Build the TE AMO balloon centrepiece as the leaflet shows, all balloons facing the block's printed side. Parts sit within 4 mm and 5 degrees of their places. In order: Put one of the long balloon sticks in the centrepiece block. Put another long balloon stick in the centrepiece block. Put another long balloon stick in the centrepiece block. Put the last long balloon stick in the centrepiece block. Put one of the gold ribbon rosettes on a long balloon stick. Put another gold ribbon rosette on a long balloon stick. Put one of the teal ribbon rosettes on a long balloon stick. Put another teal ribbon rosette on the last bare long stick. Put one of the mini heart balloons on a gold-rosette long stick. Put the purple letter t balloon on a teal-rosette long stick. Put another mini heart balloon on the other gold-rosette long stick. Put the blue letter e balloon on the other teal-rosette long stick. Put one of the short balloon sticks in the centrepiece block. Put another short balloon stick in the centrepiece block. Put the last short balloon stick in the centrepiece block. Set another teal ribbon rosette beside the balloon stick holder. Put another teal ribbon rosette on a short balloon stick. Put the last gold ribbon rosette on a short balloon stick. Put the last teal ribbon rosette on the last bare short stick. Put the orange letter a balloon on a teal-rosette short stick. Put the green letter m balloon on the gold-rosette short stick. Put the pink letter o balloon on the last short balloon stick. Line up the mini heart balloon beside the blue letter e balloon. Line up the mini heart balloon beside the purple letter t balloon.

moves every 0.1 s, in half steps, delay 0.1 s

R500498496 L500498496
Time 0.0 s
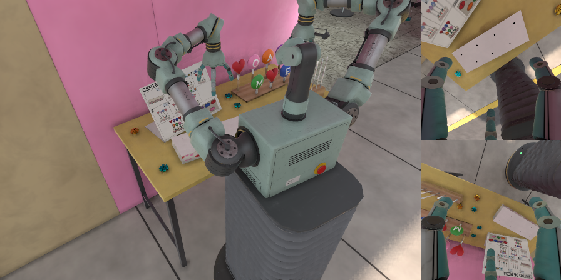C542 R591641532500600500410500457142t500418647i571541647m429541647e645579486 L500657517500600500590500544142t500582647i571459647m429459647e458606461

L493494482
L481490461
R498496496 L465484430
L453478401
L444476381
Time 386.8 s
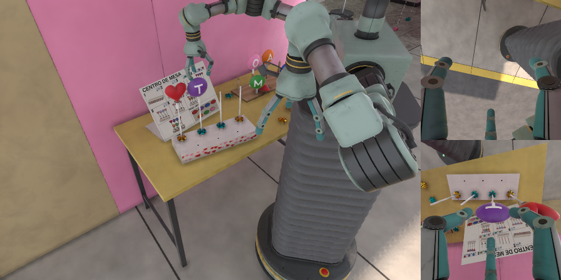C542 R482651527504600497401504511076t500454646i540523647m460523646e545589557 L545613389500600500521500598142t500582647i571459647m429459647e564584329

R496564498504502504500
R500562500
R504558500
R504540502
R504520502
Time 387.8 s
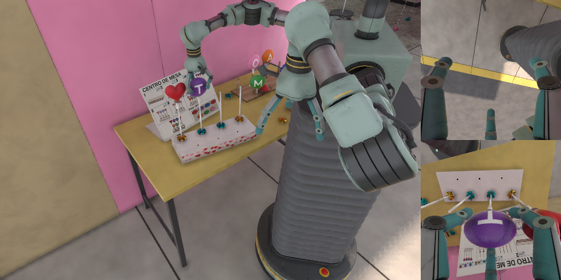C542 R481666526502600500401502513073t500456646i538522647m461523646e543597557 L545613389500600500521500598142t500582647i571459647m429459647e564584329

Rt500504500i496497500m504497500
Rt500504500i496498500m504498500
Rt500504500i495498500m504498500
Rt500504500i495498500m504498500
Rt500504500i495497500m504498500
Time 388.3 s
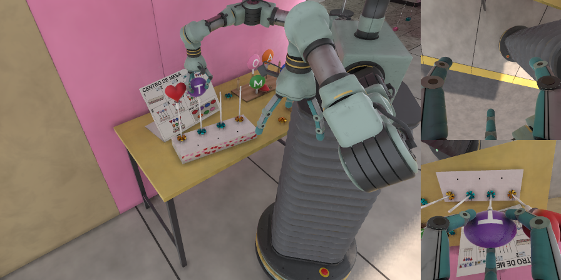C542 R481666526502600500401502513060t500462646i533519647m467519647e543597557 L545613389500600500521500598142t500582647i571459647m429459647e564584329

Rt500504500i496497500m504498500
Rt500504500i496497500m504498500
Rt500504500i496497500m504498500
Rt500499500i495498500m499500500
Rt500502500i496499499m504497499
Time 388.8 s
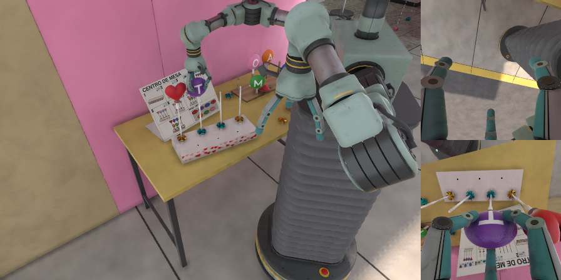C542 R481666526502600500401502513050t500466646i528515647m470518647e543597557 L545613389500600500521500598142t500582647i571459647m429459647e564584329

Rt500503499i496499498m505497498
Ri496498498
hold
hold
Rm505497499
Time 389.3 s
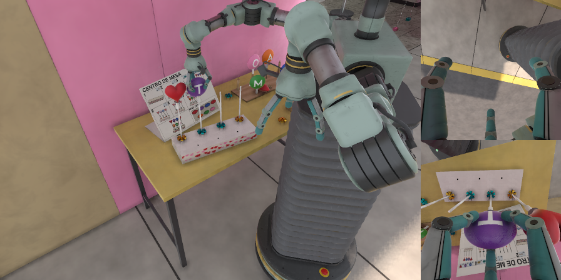C542 R481666526502600500401502513049t500467646i526514646m470517646e543597557 L545613389500600500521500598142t500582647i571459647m429459647e564584329

Ri496499499
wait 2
R512500499502500504500
R520502497502500506500
R528502494503500508500
R528502494503500510500
R522502497i496500500
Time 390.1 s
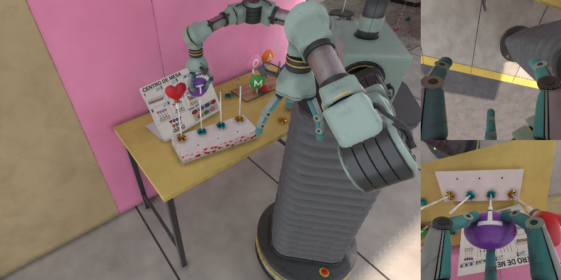C542 R483666526499600501401499513049t500467646i526514646m470517646e545597559 L545613388500600500521500598142t500582647i571459647m429459647e564584329

hold
hold
hold
hold
hold
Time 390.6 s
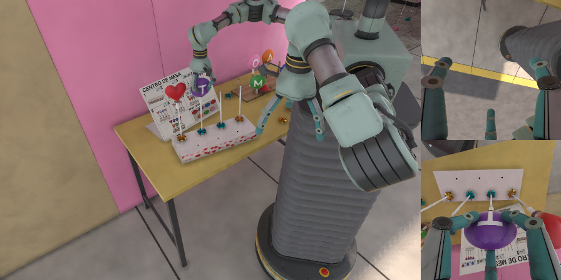C542 R485667525496600502401496513048t500467646i526514646m470517646e546596562 L545613389500600500521500598142t500582647i571459647m429459647e564584329

hold
Ri496501499
hold
hold
R500502500500498498500t500501500i497501499m505498499
R496502502500498496500i498501499
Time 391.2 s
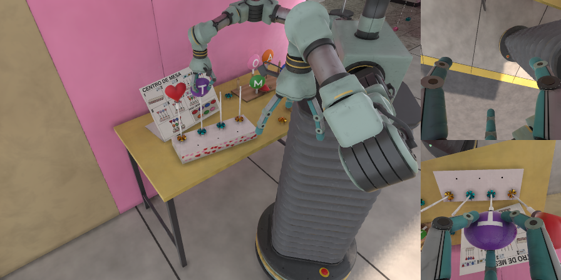C542 R485667525496600502401496513049t500467646i525515646m470517646e546596562 L545613389500600500521500598142t500582647i571459647m429459647e564584329

R494502502498498494500i499501500m504498499
R492502503498498494500t500500501
R492502503498498494500
R492502503498498494500i499500500m504499500
R492500505498498494500t500500499m503499500
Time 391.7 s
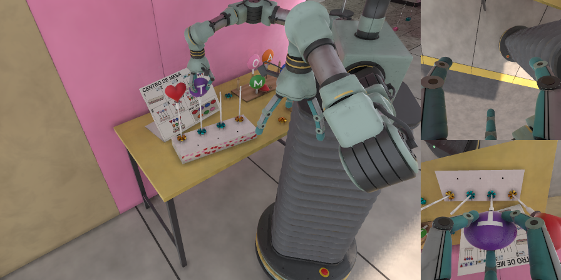C542 R483667526500600502401500511050t500467647i526515646m470517646e544597559 L545613388500600500521500598142t500582647i571459647m429459647e564584329

R492500505498498494500
hold
R498500502500498496500t500501500
hold
hold
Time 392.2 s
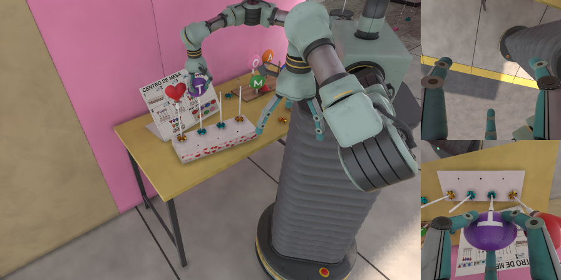C542 R482667526503600501401503510050t500466646i527515646m470518647e543598557 L545613389500600500521500598142t500582647i571459647m429459647e564584329

R504500502500500500500
Ri499500500m502499500
Rt500501500m501500500
Rt500499500i501500500m499500500
Ri501501500m499500500
hold
Rt500498500i501501500m499501500
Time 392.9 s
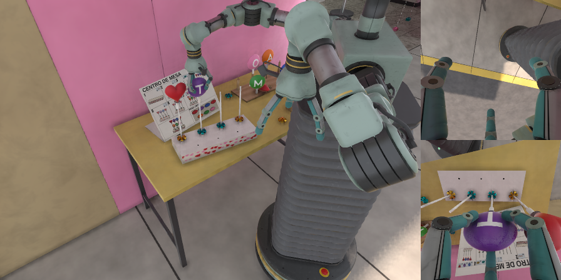C542 R482667526503600501401503510052t500466646i527515646m468518647e543598557 L545613389500600500521500598142t500582647i571459647m429459647e564584329

Ri501501500
hold
Ri503502500m501500500
Ri503502500
Rm501499500
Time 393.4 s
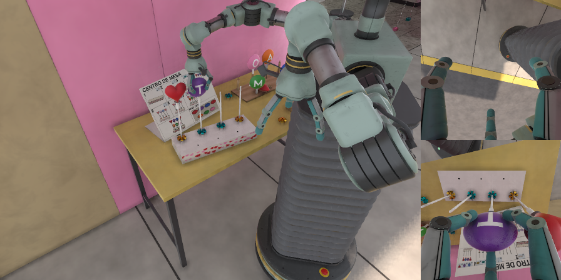C542 R482667526503600501401503510055t500464646i529516647m468519647e543598557 L545613389500600500521500598142t500582647i571459647m429459647e564584329

hold
hold
Rt500492500i507505500m493504500
hold
Ri506504500
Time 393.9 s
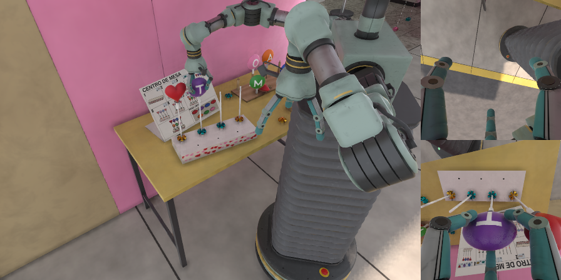C542 R482667526503600501401503510059t500462647i532518647m467519647e543598557 L545613389500600500521500598142t500582647i571459647m429459647e564584329

hold
hold
hold
R502488502
R502468502
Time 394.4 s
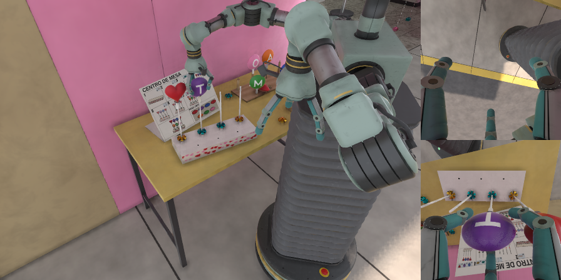C542 R482667526503600501401503510072t500456646i538522647m462522647e543598557 L545613389500600500521500598142t500582647i571459647m429459647e564584329

R502446502
R502428502
R502420502
R502422502
R502438502
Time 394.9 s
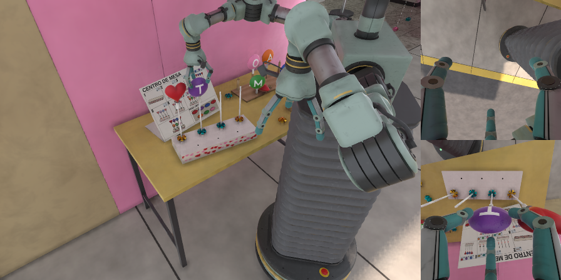C542 R481657526503600501401503510072t500456646i538522647m462522647e544592556 L545613389500600500521500598142t500582647i571459647m429459647e564584329

R504462502
R504482502
hold
hold
hold
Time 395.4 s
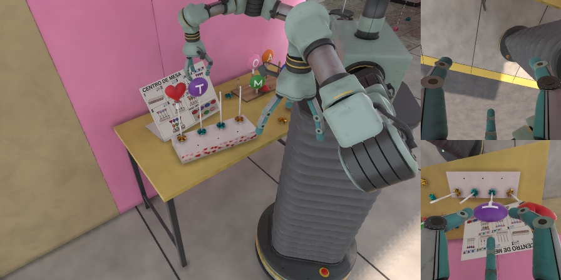C542 R481650526503600501401503510072t500456646i538522647m462522647e544588555 L545613389500600500521500598142t500582647i571459647m429459647e564584329

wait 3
R523484513500498502500
R544472527500494502500
R569468548498490504500
R587480567498486504500
R592508582498482504500
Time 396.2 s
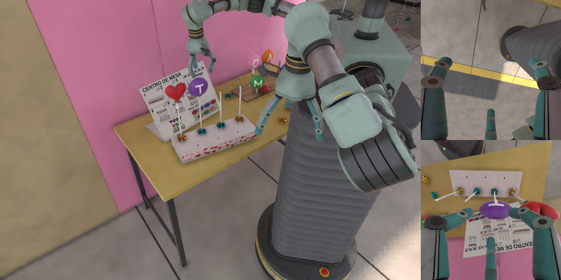C542 R486647529502600501400502507072t500456646i538522647m462522647e548585561 L545613388500600500521500598142t500582647i571459647m429459647e564584329

R588538590498480504500
R574564593498478504500
R562578594498478504500
R552588591498478504500
R546592585498480504500
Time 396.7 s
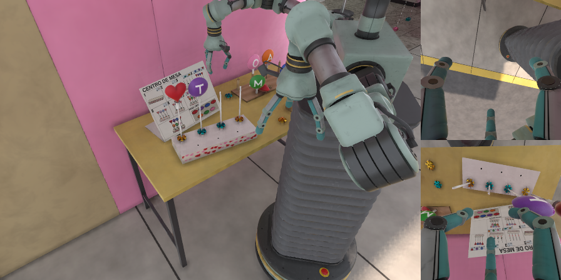C542 R502654546498600500400498493072t500456646i538522647m462522647e564591582 L545613389500600500521500598142t500582647i571459647m429459647e564584329

R535586572500482504500
R524572557500486504500
R512546535
hold
hold
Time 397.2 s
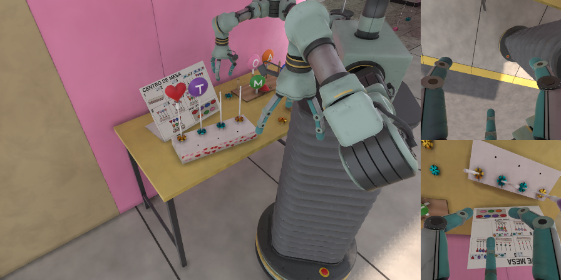C542 R509671560496600499402496482072t500456646i538522647m462522647e574603592 L545613389500600500521500598142t500582647i571459647m429459647e564584329

R502500500
hold
hold
hold
B499499500
B493493500
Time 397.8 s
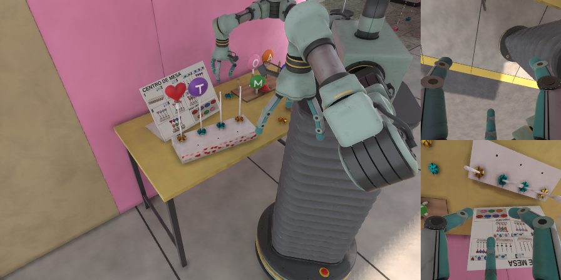C542 R509672561496600499402496481072t500456646i538522647m462522647e575604592 L545613389500600500521500598142t500582647i571459647m429459647e564584329

B483482499
B474472499
B469467499
B469468499
B475475499
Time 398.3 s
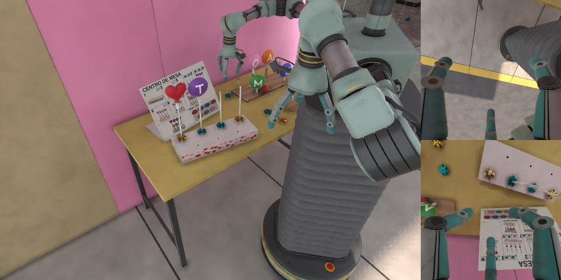C542 R524672571495600499402495482072t500456646i538522647m462522647e592604604 L560612399500600500521500598142t500582647i571459647m429459647e579584340

B487486499
hold
hold
hold
hold
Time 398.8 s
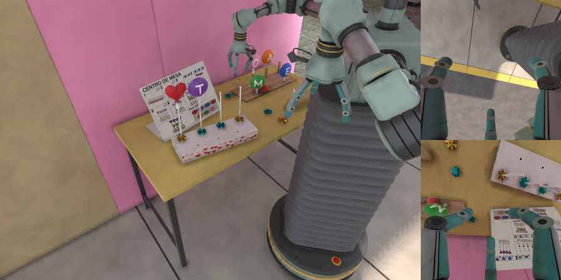C542 R529672575496600499402496482072t500456646i538522647m462522647e594604605 L565613403500600500521500598142t500582647i571459647m429459647e583585342

hold
hold
hold
hold
hold
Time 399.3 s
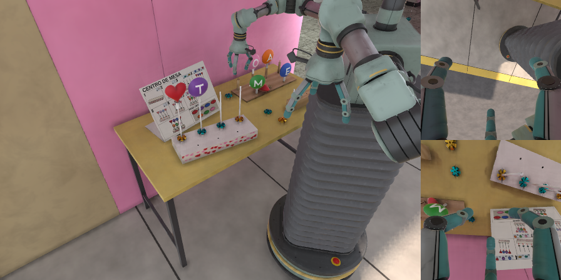C542 R530672576495600499402495482072t500456646i538522647m462522647e596604606 L566612403499600499521501598142t500582647i571459647m429459647e583584342

hold
hold
hold
hold
R519510517500496502500
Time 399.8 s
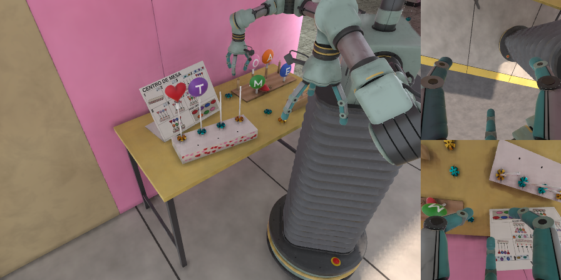C542 R528672575496600499402496482072t500456646i538522647m462522647e595604606 L564613402500600500521500598142t500582647i571459647m429459647e583584342

R530524534500490502500t500499500i501500500 L502498502
R548542555498484504500
R559552574498480504500t500496500i504502500m497502500
R570558588498478506500t500494500i505503500m495503500
R574558595498478506500t500496500i503502500m496502500
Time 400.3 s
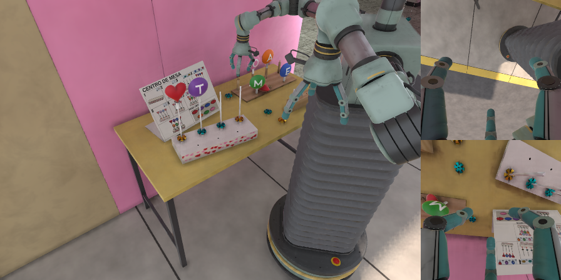C542 R535678582494600499403494475074t500455646i539523647m461522647e603608610 L564613403500600500521500598142t500582647i571459647m429459647e583584342

R575558599498478506500t500492500i507504500m492504500
R575556599498478506500t500497500i503502500m496502500
R575556601500478506500t500490500i509505500m491505500
R575554603500478506500t500497500i504502500m497502500
R573550603500478506500t500489500i510506500m491505500
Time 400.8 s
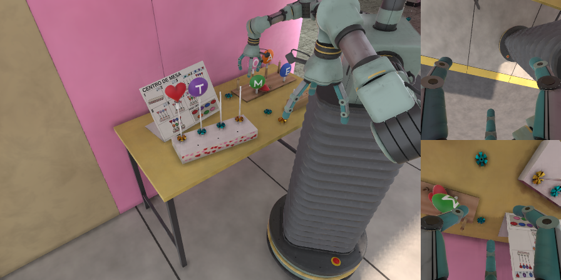C542 R550690602491599496409490460092t500446647i546527647m453527647e623615617 L565613403500600500521500598142t500582647i571459647m429459647e583584342

R573546603498478506500t500497500i503502500m497502500
R573544601498478506500t500489500i509505500m491506500
R575544601498478506500t500498500i502501500m498501500
R577548601500478506500t500490500i508505500m492505500
R579552601500478506500t500491500i509505500m491505500
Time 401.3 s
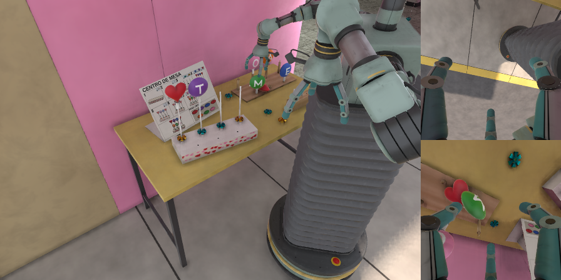C542 R564700623487599493417486447115t500434647i556533647m444533647e638617619 L565613403500600500521500598142t500582647i571459647m429459647e583584342

R578558595500478506500
R576558587500478506500m496502499
R565552574500480506500
R552542557500484506500
R532526534
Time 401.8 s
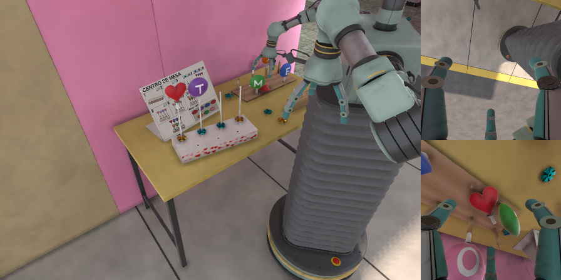C542 R580712642485598490426482435134t500425647i565538647m436537647e643620619 L565613403500600500521500598142t500582647i571459647m429459647e583584342

R517512515502494502500
hold
hold
hold
hold
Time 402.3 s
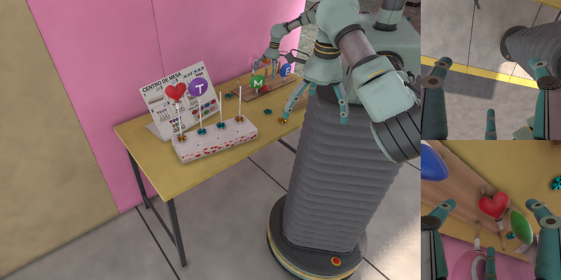C542 R583716646484598490430481431134t500425647i565538647m435537646e643621619 L565613403500600500521500598142t500582647i571459647m429459647e583584343

hold
hold
R500496496
R500496494
hold
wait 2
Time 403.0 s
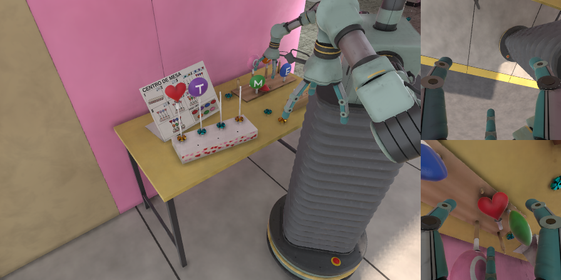C542 R583716646484598490430481431134t500425647i565538647m435537646e644621619 L565613403500600500521500598142t500582647i571459647m429459647e583584343

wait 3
R500510494504506502500
R497526490508510501500t500501500m501500500
R495542486510512503500i499499500
R493550484510512503500e484514497
R493554488508508503500e472520498
R491554491m499500500
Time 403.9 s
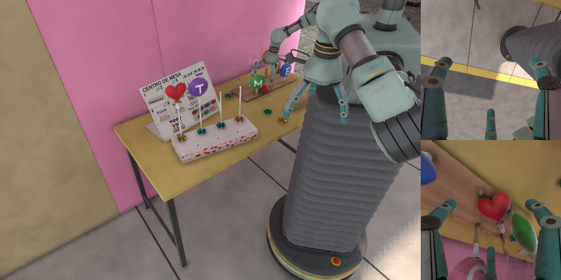C542 R582722644482598496426484435132t500426647i564537647m436537647e643622619 L565613403500600500521500598142t500582647i571459647m429459647e583584343

R490556495
R490554497502502500500
R490548497
R494542496
R494534498
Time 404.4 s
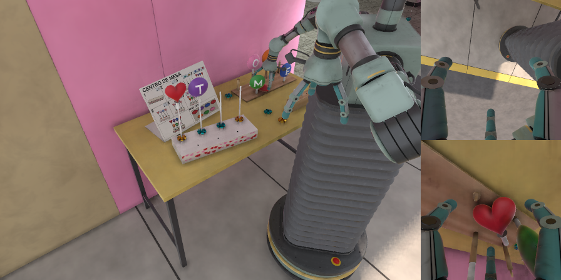C542 R580734643481598498425485436132t500426647i564537647m435537646e636628617 L564613403500600500521500598142t500582647i571459647m429459647e583584343

R496528498
R498518498
hold
hold
Rt500504500i497499500m504498500
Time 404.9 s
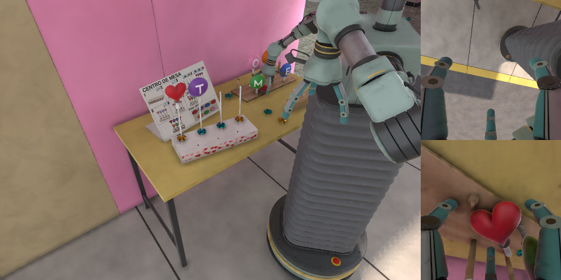C542 R579739643482598498425485436132t500426647i564537647m435537646e633633616 L565613403500600500521500598142t500582647i571459647m429459647e583584343

Rt500512500i490495500m511494500
hold
Rt500508500i492495500m504497500
Ri497498500m503498500
Rt500494500m504498500
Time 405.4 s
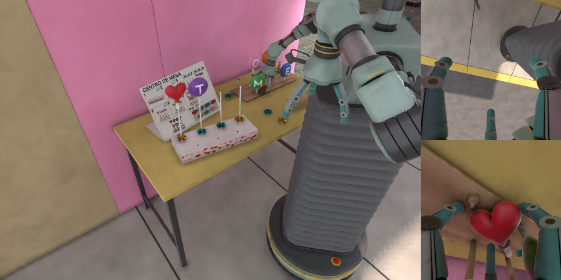C542 R579740643481598498425485436109t500438647i554531647m445532647e633633616 L565613403500600500521500598142t500582647i571459647m429459647e583584343

Rt500496500i496498500m507496500
Rt500502499i499499499m501500500
Rt500506500i496497500m504498501
Rt500504500i501501500m498501500
Rt500504500i498499500m502499500
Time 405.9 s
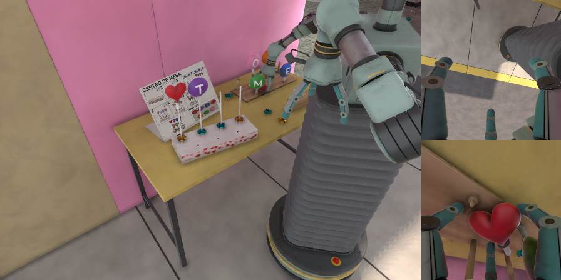C542 R579740643481598498425485436103t500439647i551529647m450529647e633633616 L565613403500600500521500598142t500582647i571459647m429459647e583584343

R500498498t500499500
R500500498t500503500i494497500m505497500
R500504498i498499500m502498500
R500504498t500505500i497498500m503498500
Rt500504500i498499500
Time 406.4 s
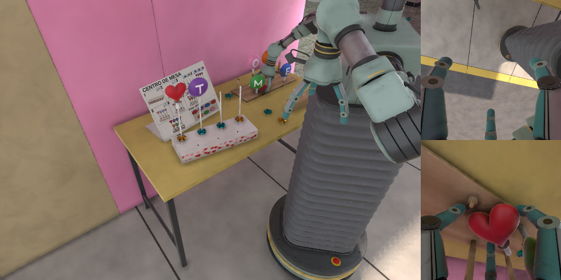C542 R579740643482598499425485436096t500442647i548528647m452527647e632633616 L565613403500600500521500598142t500582647i571459647m429459647e583584343

Rt500504500
Rt500501500i498499500m502499500
Rt500504500i495497500m505497500
Rm505497500
Rt500505500i495497500m505497500
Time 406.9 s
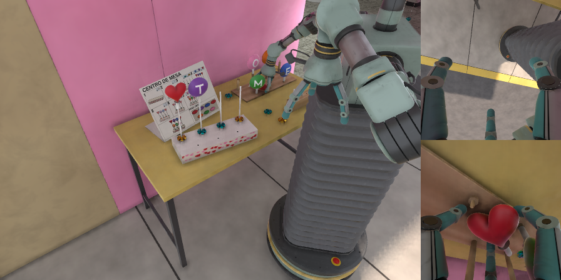C542 R579740643482598499424485436089t500444646i544525647m456525647e632634616 L565613403500600500521500598142t500582647i571459647m429459647e583584343

R500500496t500505500i496498500m504498500
Rt500505500i496498499m504498499
Rt500505500i496498499m504498499
Rt500505500i496498500m504498500
Rt500505500i497498500m504498500
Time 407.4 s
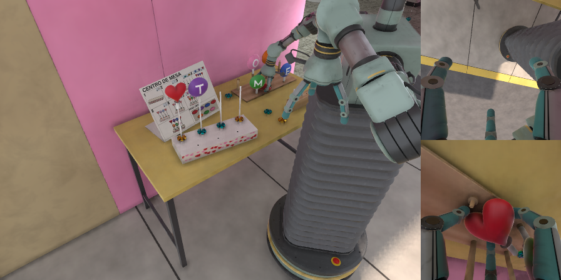C542 R579740643482598499424485436076t500450646i538522646m462522646e632634616 L565613403500600500521500598142t500582647i571459647m429459647e583584343

Rt500505500i497498500
Rt500505500i497498500m504498500
Rt500505500i497498500
Rt500504500i496498500m504498500
Rt500504500i496498500m503498500
